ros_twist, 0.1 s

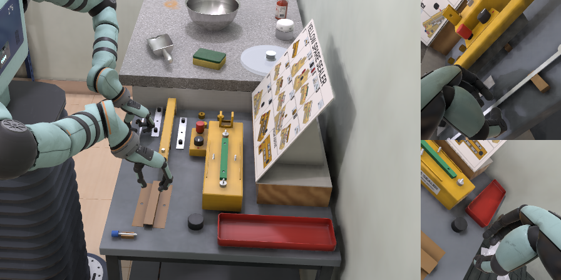R 434 -206 953, 0 0 -100, 100 -2 0, 26, tips 12 20 104, 18 58 105, 3 58 105. L 344 185 805, 0 1 -100, -99 -11 0, 6, tips 14 -26 91, 15 -53 92, 5 -36 62. Base. Camera 567 -1117 1769, -1 80 -60, 100 4 4

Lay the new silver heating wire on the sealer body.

right_twist: {linear: {x: 0.000, y: 0.000, z: 0.000}, angular: {x: 0.00, y: 0.00, z: 0.00}}
right_gripper: {position: 0.026}
right_thumb: {thumb_x: 0.000, thumb_y: 0.000, thumb_z: 0.000}
right_index: {index_x: 0.000, index_y: 0.000, index_z: 0.000}
right_middle: {middle_x: 0.000, middle_y: 0.000, middle_z: 0.000}
left_twist: {linear: {x: 0.000, y: 0.000, z: 0.000}, angular: {x: 0.00, y: 0.00, z: 0.00}}
left_gripper: {position: 0.001}
left_thumb: {thumb_x: 0.002, thumb_y: -0.053, thumb_z: 0.005}
left_index: {index_x: 0.000, index_y: 0.050, index_z: 0.001}
left_middle: {middle_x: 0.000, middle_y: 0.000, middle_z: 0.000}
cmd_vel: {linear: {x: 0.000, y: 0.000}, angular: {z: 0.00}}
